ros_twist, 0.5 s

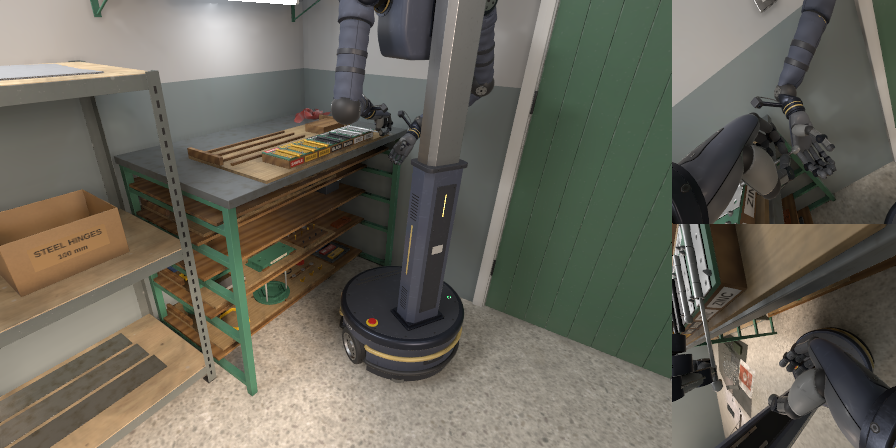R 263 -88 828, -74 66 -11, 47 39 -79, 45, tips 15 17 124, 21 77 125, 4 77 125, -12 78 122, -27 80 109. L 296 -51 908, 5 -35 -93, -40 85 -34, 0, tips 18 -37 107, 20 -51 108, 7 -45 65, -10 -43 57, -22 -42 52. Base. Camera -1069 830 1314, 80 -38 -46, -42 -91 1

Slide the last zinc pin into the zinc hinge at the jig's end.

right_twist: {linear: {x: 0.000, y: 0.000, z: 0.000}, angular: {x: 0.00, y: 0.00, z: 0.00}}
right_gripper: {position: 0.045}
right_thumb: {thumb_x: 0.000, thumb_y: 0.000, thumb_z: 0.000}
right_index: {index_x: 0.000, index_y: 0.000, index_z: 0.000}
right_middle: {middle_x: 0.000, middle_y: 0.000, middle_z: 0.000}
right_ring: {ring_x: 0.000, ring_y: 0.000, ring_z: 0.000}
right_little: {little_x: 0.000, little_y: 0.000, little_z: 0.000}
left_twist: {linear: {x: 0.009, y: 0.006, z: 0.000}, angular: {x: 0.00, y: 0.00, z: 0.00}}
left_gripper: {position: 0.000}
left_thumb: {thumb_x: 0.000, thumb_y: 0.000, thumb_z: 0.000}
left_index: {index_x: 0.000, index_y: 0.000, index_z: 0.000}
left_middle: {middle_x: 0.000, middle_y: 0.000, middle_z: 0.000}
left_ring: {ring_x: 0.000, ring_y: 0.000, ring_z: 0.000}
left_little: {little_x: 0.000, little_y: 0.000, little_z: 0.000}
cmd_vel: {linear: {x: 0.000, y: 0.000}, angular: {z: 0.000}}
